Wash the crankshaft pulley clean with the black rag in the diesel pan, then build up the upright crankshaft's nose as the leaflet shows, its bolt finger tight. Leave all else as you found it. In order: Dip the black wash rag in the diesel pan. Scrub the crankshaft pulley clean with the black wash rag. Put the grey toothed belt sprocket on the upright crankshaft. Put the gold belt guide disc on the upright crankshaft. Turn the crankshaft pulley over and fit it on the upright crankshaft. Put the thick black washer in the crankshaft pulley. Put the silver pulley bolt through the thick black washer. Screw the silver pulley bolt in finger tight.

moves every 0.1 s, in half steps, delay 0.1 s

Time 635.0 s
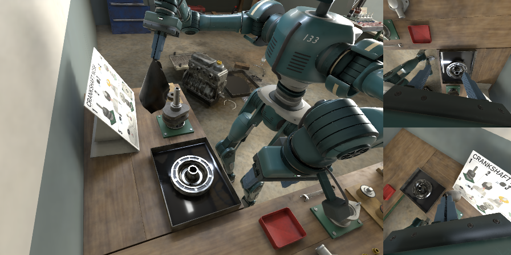C544 R480579410481584450406500535002e509575496 L552593306498598521400499493075e623548318

Re497462523
Re500456530
Re501452528
Re502450527 Le500498500
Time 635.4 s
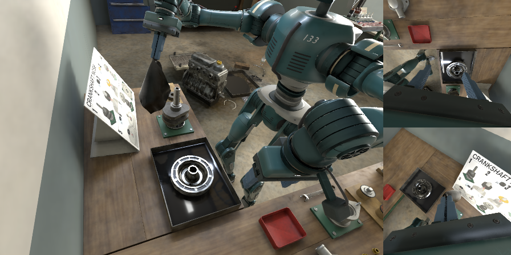C544 R480579410481585450406500535002e508566501 L552592306497598521400499493075e623548318

Re505452524
Re505452519
Re508450519
Re509450514
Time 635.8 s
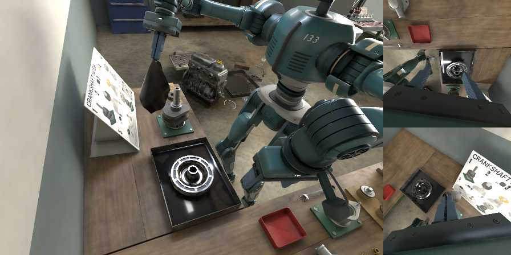C544 R480579410481584450406500535002e510556506 L552593306497598521400499493075e623548318

Re510452510
Re511452508
Re512452507
Re512458504
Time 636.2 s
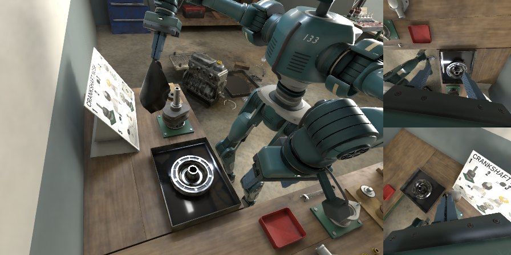C544 R480579410481584450406500535002e512546508 L552593306497598521400499493075e623548318

hold
hold
hold
hold
